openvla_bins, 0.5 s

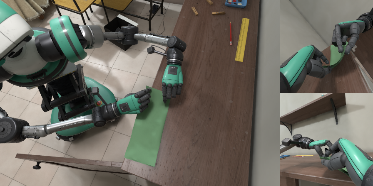R 33 -10 678, 74 -43 52, 55 -6 -83, 0, tips 16 36 125, 17 50 125, 6 44 69, -10 41 61, -21 40 55. L 105 23 681, -3 87 50, 22 -48 85, 2, tips 15 -34 124, 16 -59 126, 6 -43 74, -10 -40 66, -21 -39 60. Camera 1454, -8 -48 -88

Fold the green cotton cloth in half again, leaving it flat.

128 128 128 128 128 128 0 128 128 128 128 128 128 128 128 128 128 128 128 128 128 128 129 127 129 128 128 128 0 127 124 128 129 134 128 128 128 128 128 128 128 128 128 128
